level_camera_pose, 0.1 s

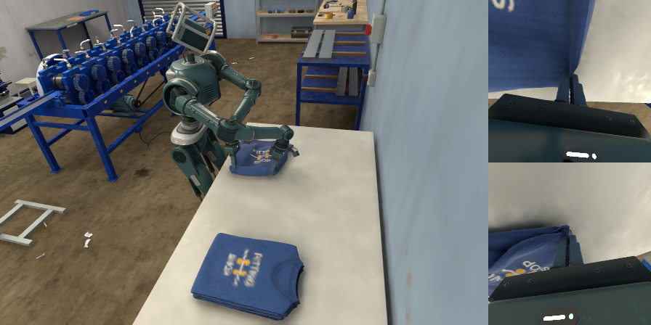R 78 966 1284, -32 94 -10, -27 -19 -94, 4. L -118 967 1332, 2 98 -21, -27 -20 -94, 4. Base. Camera 1817, -4 58 81, 100 7 0
R520742571468594490473481406004 L471742583502598479473480406004 B500500500

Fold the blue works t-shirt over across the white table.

R519744569467594488473479406000 L470744581500597476473477406000
